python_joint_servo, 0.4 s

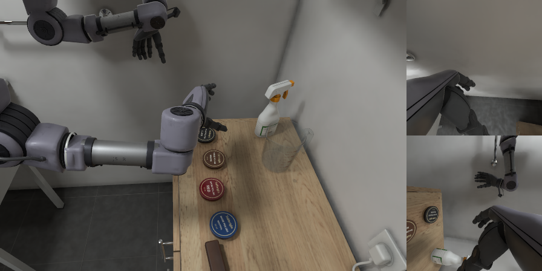R joints 2 8 81 -105 68 32, 482 -94 235, 71 36 -60, -37 92 12, 92, tips 15 -7 124, 25 100 125, 5 100 125, -16 100 122, -39 98 105. L joints -8 -9 109 -27 -113 117, 306 279 188, 13 -25 -96, 57 -77 28, 96, tips 15 12 123, 26 -105 124, 5 -106 125, -16 -106 122, -40 -102 103. Torso joints 698. Camera 389 -617 712, 9 68 -73, 100 -9 4
right.servo_j([0.029, 0.143, 1.421, -1.833, 1.183, 0.563])
right.gripper.move(0.092)
right.move_thumb(0.015, -0.007, 0.124)
right.move_index(0.025, 0.100, 0.125)
right.move_middle(0.005, 0.100, 0.125)
right.move_ring(-0.016, 0.100, 0.122)
right.move_little(-0.039, 0.098, 0.105)
left.servo_j([-0.136, -0.160, 1.895, -0.466, -1.968, 2.042])
left.gripper.move(0.096)
left.move_thumb(0.015, 0.012, 0.123)
left.move_index(0.026, -0.105, 0.124)
left.move_middle(0.005, -0.106, 0.125)
left.move_ring(-0.016, -0.106, 0.122)
left.move_little(-0.040, -0.102, 0.103)
torso.move(0.698)

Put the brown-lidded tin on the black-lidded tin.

right.servo_j([0.028, 0.144, 1.424, -1.833, 1.183, 0.566])
right.move_thumb(0.015, -0.007, 0.125)
right.move_little(-0.039, 0.099, 0.105)
left.servo_j([-0.136, -0.160, 1.898, -0.467, -1.972, 2.041])
torso.move(0.667)
